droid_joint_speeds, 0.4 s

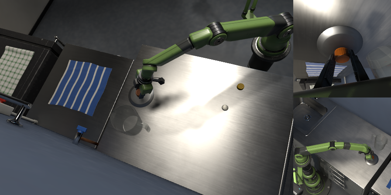R joints 6 64 42 -15 58 -16, 667 -75 27, 40 -4 -91, 10 99 0, 39. Camera 623 371 977, 2 -40 -92, -90 40 -19

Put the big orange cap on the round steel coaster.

[0.00, 0.00, 0.05, 0.02, -0.07, 0.02, 0.72]
